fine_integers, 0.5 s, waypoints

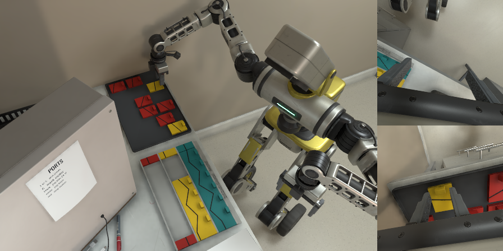R 181 -599 45, 1 0 -100, 33 94 0, 38. L 309 209 197, 0 0 -100, 0 100 0, 110. Base. Camera 872 309 1176, -42 -44 -80, -72 69 1
18117,-59889,4478,5262,30896,8,3775,30936,20852,19679,-3,31399,-5,11000,0,0,0

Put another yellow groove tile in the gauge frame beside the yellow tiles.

18094,-59910,2880,5258,30892,-6,3775,30932,20862,19678,-6,31399,-6,11000,-1,0,-2
